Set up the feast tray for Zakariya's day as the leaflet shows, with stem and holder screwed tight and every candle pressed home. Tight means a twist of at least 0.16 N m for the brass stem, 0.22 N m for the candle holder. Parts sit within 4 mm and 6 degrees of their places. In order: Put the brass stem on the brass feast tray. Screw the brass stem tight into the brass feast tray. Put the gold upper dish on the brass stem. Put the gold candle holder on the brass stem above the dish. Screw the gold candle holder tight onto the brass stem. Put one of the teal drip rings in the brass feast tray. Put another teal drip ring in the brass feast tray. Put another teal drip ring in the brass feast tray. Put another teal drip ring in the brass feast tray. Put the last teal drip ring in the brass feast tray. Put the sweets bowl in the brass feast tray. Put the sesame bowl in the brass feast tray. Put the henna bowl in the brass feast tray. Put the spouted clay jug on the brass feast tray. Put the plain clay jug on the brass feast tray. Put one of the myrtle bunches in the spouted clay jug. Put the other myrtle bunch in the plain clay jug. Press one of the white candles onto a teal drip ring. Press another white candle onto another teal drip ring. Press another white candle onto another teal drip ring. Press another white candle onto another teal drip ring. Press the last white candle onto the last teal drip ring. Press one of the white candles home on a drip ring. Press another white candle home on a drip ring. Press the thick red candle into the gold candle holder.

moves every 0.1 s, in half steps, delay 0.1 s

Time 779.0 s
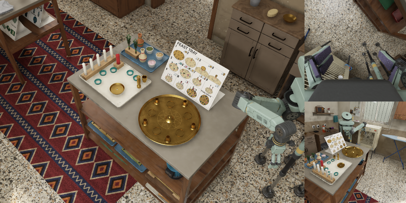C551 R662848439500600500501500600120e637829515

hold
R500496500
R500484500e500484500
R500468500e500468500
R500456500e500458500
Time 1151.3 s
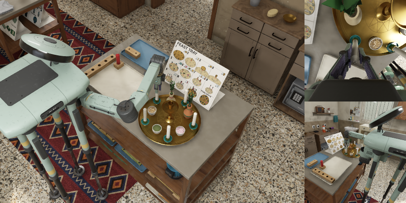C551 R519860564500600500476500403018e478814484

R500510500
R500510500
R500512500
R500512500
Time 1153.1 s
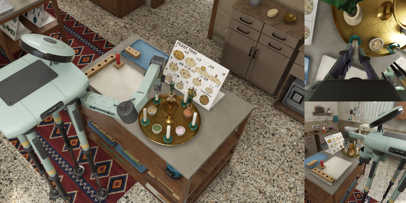C551 R519862564500600500476500403018e479815484

R500486500
R500470500
R500462500
R500468500
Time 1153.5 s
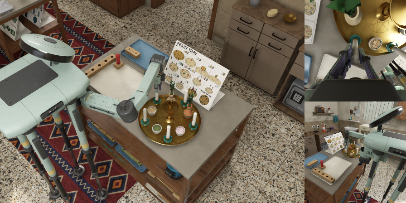C551 R519858564500600500476500403018e478813484

R500480500
hold
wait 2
R500502500
R500506500
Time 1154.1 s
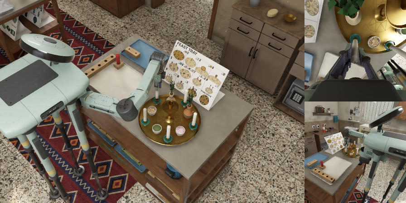C551 R519855564500600500476500403018e478811485

R500510500
R500512500
R500512500
R500512500
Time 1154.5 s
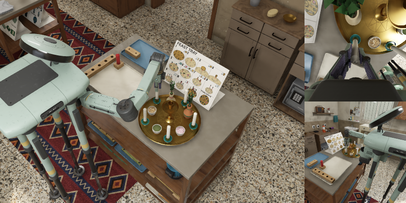C551 R519856564500600500476500403018e478812485

R500512500
R500512498
R500512498
R500510500
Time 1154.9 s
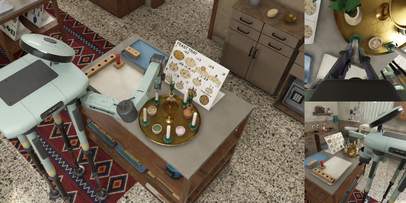C551 R519859564500600500476500403018e478813484

R500510502
R500510502
R500512500
R500512500
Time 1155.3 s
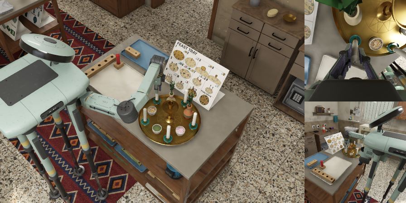C551 R519861564500600500476500403018e479814484

R500510500
R500510500
R500514500
R500518500
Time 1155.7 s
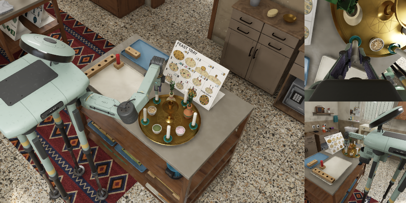C551 R519863564500600500476500403018e479815484

R500498500
hold
hold
hold
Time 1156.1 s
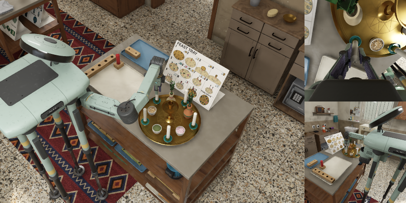C551 R519863564500600500476500403018e479815484

hold
hold
R500494500
R500492500
hold
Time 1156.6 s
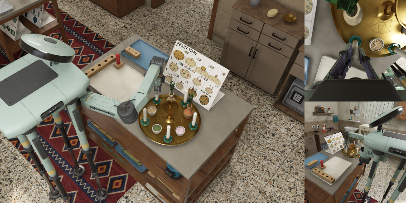C551 R519863564500600500476500403018e479815484

hold
hold
hold
R500504500
R500510500
